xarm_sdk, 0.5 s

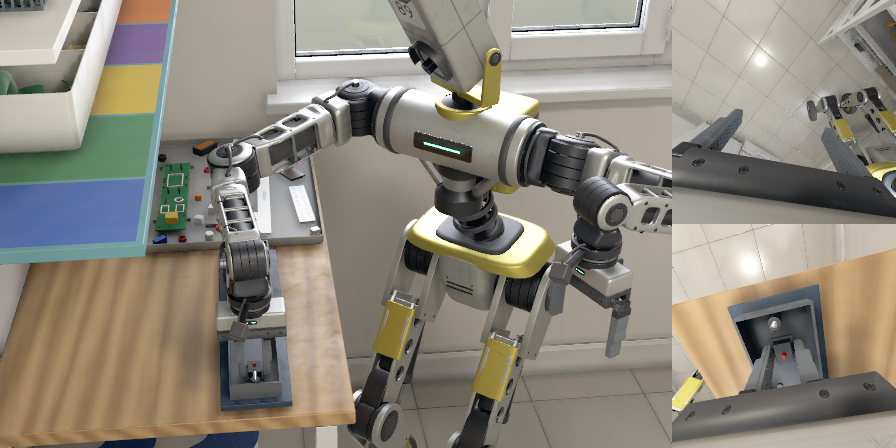R 545 -101 35, 0 1 -100, 65 -76 -1, 29. L 358 380 199, 0 0 -100, -42 -91 0, 110. Base. Camera 1546 754 1075, -71 -49 -51, -56 83 -1
right.set_servo_cartesian([545.4, -100.6, 34.9, -179.7, -0.4, 40.3])
right.set_gripper_position(224)
left.set_servo_cartesian([358.0, 379.7, 198.8, 179.9, 0.1, -25.1])
left.set_gripper_position(850)
base.move(0.0, 0.0, 0.0)

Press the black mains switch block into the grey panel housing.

right.set_servo_cartesian([545.5, -99.3, 40.0, -179.7, -0.4, 40.4])
right.set_gripper_position(214)
left.set_servo_cartesian([357.9, 379.8, 198.7, 179.9, 0.1, -25.1])
